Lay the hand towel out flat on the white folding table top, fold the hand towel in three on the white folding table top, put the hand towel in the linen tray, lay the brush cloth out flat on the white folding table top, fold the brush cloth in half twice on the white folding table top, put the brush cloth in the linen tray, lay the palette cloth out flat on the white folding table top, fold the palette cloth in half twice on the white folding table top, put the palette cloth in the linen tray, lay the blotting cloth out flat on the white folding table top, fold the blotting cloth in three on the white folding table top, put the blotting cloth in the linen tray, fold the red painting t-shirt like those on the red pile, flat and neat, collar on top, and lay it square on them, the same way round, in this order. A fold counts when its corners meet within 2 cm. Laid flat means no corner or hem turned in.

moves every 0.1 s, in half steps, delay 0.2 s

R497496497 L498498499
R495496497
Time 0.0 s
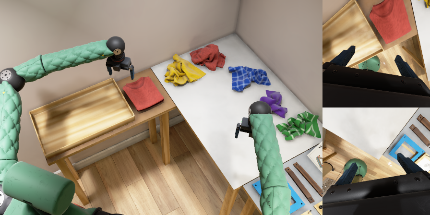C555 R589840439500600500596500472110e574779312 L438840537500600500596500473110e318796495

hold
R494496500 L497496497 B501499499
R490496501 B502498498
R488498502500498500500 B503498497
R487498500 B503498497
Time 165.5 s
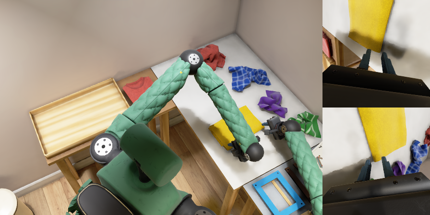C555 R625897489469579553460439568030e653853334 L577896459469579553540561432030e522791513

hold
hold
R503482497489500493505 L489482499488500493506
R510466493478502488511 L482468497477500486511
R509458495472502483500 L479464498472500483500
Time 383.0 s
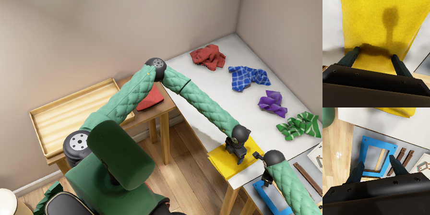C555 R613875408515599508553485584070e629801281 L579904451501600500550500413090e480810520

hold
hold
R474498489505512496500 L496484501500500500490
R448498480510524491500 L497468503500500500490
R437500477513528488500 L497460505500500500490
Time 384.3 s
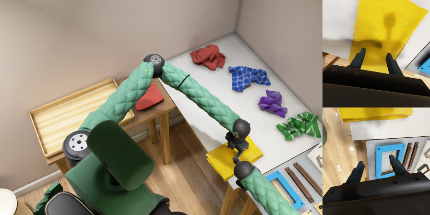C555 R590878404533593517571464561070e629807285 L580893453500600500564500424056e479805521

R458508515508506491500 L508488506499468498500
R475504507 L503492503500480500500
hold
hold
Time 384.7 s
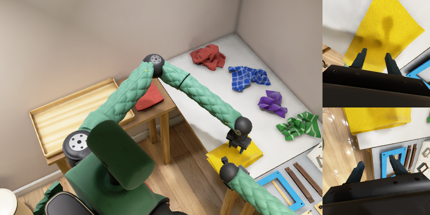C555 R580881407539589522571456555070e632812295 L582892455501600500581499441051e479805521

hold
hold
hold
L498496499
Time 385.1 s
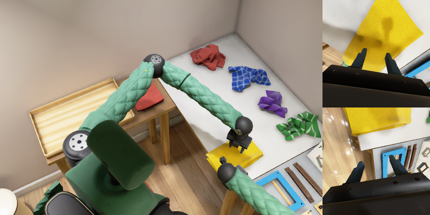C555 R580881407540589522571455554070e632812296 L582891455500600500582500443051e479805521

hold
L499496498
hold
hold
hold
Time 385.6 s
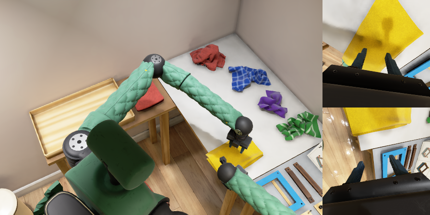C555 R580881407540589522571455554070e632812296 L582891455500600500582500443051e479805521

R488500516500504500500 L501494504500486500503
R478502530502506501500 L504492507500472500496
R472502540 L505490509500464500500
R473502535502504499500e507510558 L504490507500464500491
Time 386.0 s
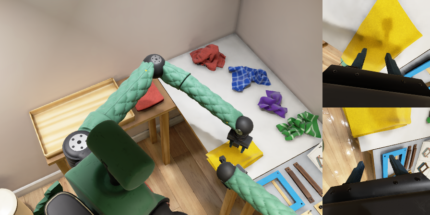C555 R579881409540589521572455553070e632813298 L583891455500600500586500449053e479805521

R475502535502506499500 L504488507499466498500
R476502532502506499500 L504490505499466498500
R476502532502506499500 L504490505500466500500
R475504535504504501500 L506490507500466500496
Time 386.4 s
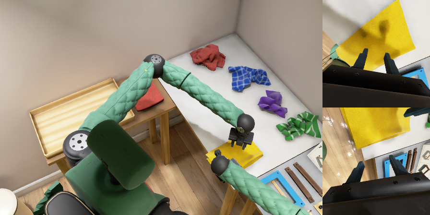C555 R574882417541589521574455549070e633816311 L585889457501600500596499473045e479805521

R476504537504504501500 L507490508502466499500
R474504537502504499500 L505490509502466499500e509500495
R470506538501506498500e497516566 L502490508500466500500
R462508541505506496500 L501492510500466500500
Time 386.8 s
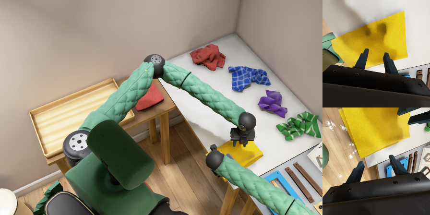C555 R569884425541589522576454546070e633819322 L586888458501600500600499498041e479805521

R456510547509504489500 L497492511499468498500
R446518550512502484500 L493496512499466498503
R440522556511502482500e471538613 L492496515500468500500
R442526557511502480500 L491496513500470500500
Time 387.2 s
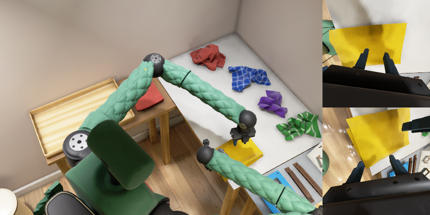C555 R561886434546585524575448541070e632824338 L587887461501600500597499523041e479804521

R443532555513502479500 L492496509500472500496
R451536546511502482500 L492496507500478500500
R460544539509500483500 L494498502500488500500
R467548537510500484500e464532561 L496498501
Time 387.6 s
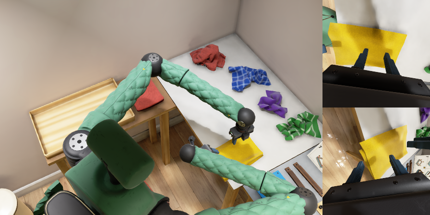C555 R550893446558576530567435535070e624833362 L585887463500600500590499543044e477805522

R481550529507500489500
R496544522504500493500 L496496501
R512538517
R520528517
